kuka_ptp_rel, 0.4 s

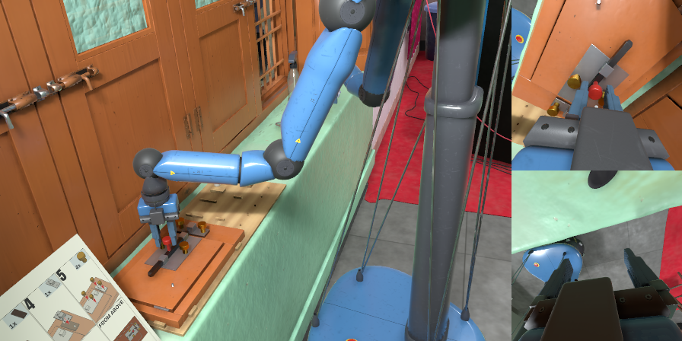R joints 42 9 103 0 -112 -41, 379 -481 133, 0 0 -100, 0 -100 0, 94. L joints 29 18 82 0 -100 93, 489 444 91, 0 0 -100, 85 53 0, 30. Torso joints 662. Base. Camera -230 1166 791, 45 -76 -47, -88 -47 -9

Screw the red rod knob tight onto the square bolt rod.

L: PTP_REL {A1 -0.02, A2 0.05, A3 -0.09, A4 -0.05, A5 0.00, A6 19.75}
L: GRIP(0.4)
